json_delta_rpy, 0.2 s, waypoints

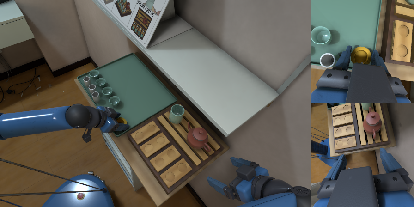R 619 -188 164, -10 64 -76, 99 16 0, 94. L 419 181 37, 61 10 -78, 16 -99 0, 57. Base. Camera 326 -234 778, 29 48 -83, 89 -45 5

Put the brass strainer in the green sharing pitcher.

{"right": {"position": {"x": 0.0, "y": 0.5, "z": 0.1}, "rotation": {"roll": 0.0, "pitch": 0.0, "yaw": 0.2}}, "left": {"position": {"x": 0.3, "y": 0.1, "z": 12.9}, "rotation": {"roll": -0.1, "pitch": 0.0, "yaw": -0.2}, "grip": 0.58}, "base": {"forward": -0.1, "left": 0.0, "turn_left": 0.0}}
